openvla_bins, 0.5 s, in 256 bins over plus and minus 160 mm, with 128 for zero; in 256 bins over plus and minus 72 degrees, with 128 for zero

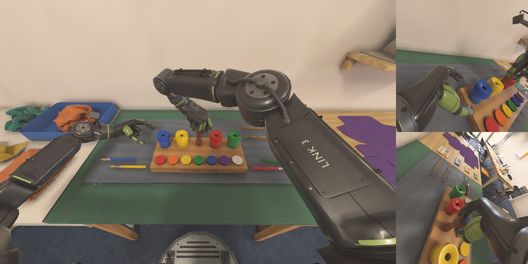R 3 -12 553, 0 72 70, 97 17 -17, 27, tips 15 26 124, 24 68 125, 6 68 125, -10 40 62, -21 39 56. L -228 11 597, 85 46 24, -18 69 -70, 79, tips 15 1 125, 24 -93 126, 6 -93 126, -10 -40 66, -21 -39 60. Base. Head 0 45. Camera 531, 0 -71 -71

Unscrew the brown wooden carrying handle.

128 126 127 128 57 59 32 128 128 128 128 128 128 128 128 128 128 128 126 128 128 127 128 128 128 128 128 128 210 128 128 128 128 128 128 128 128 128 128 128 128 128 128 128 128 128 128 128 128
